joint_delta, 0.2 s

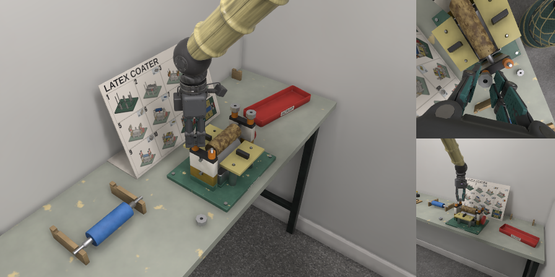R joints 145 -1 -10 102 9 -43 139, 747 -298 177, 0 -1 -100, -45 89 -1, 30. Torso joints 604. Base. Camera 432 396 792, 29 -72 -63, -93 -37 0

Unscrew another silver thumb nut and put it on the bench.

R503524520500455504411470 B500500500
